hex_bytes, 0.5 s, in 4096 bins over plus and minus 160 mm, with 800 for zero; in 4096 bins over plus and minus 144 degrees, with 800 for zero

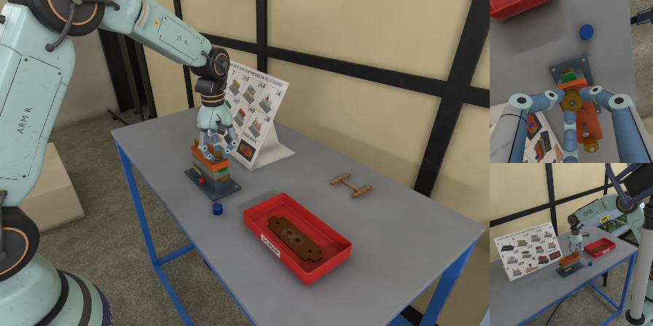R -93 441 754, 0 100 -1, -97 0 24, 23, tips 0 -19 145, 18 10 145, -17 7 145. Base. Camera 568, -2 53 85, 100 4 0

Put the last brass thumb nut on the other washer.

8008008028007FBB76F138008008007E184F8167DF7D080D800800800
